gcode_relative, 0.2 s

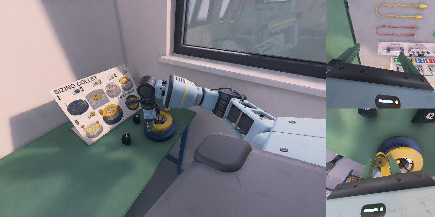R 507 -324 98, 0 0 -100, 81 -58 0, 40. L 408 581 306, 0 0 -100, 0 100 0, 110. Base. Head -45 38. Camera 158 -61 541, 56 -56 -62, -71 -71 0

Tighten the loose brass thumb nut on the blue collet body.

T1 G91 G1 X0.4 Y0.4 Z-0.2 A0.0 B0.0 C1.0 S46.1
